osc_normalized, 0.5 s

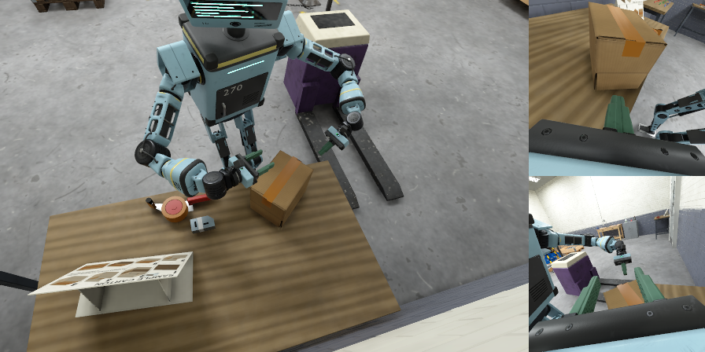R 501 -146 364, -8 99 -10, 100 8 1, 59. L 485 201 153, 4 -85 -52, -100 -5 0, 0. Base. Camera 935 -481 1115, -42 33 -84, 55 84 5

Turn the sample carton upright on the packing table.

[0.000, 0.000, 0.000, 0.000, 0.000, 0.000, -0.07, 0.000, 0.000, 0.000, 0.000, 0.000, 0.000, 1.00, 0.062, -0.531, 0.178]
